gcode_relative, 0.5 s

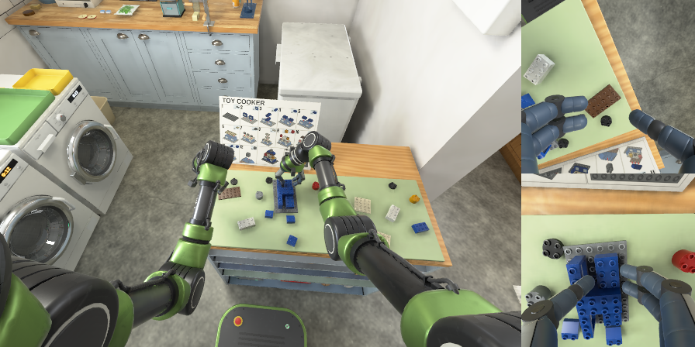R 641 -63 69, 0 0 -100, 11 -99 0, 32, tips 0 -25 146, 12 23 147, -12 24 147. L 543 227 150, 0 0 -100, 49 87 0, 44, tips 0 31 129, 12 -30 130, -12 -30 131. Base. Camera 106 7 898, 56 5 -83, 9 -100 0

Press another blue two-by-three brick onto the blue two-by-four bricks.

T1 G91 G1 X0.0 Y0.0 Z0.0 A0.0 B0.0 C0.0 S10.9
T1 M100 (thumb) 0.0 9.2 0.0
T1 M100 (index) 0.0 -8.8 0.0
T1 M100 (middle) 0.0 -7.3 0.0
T2 G91 G1 X0.0 Y0.0 Z0.0 A0.0 B0.0 C0.0 S44.0
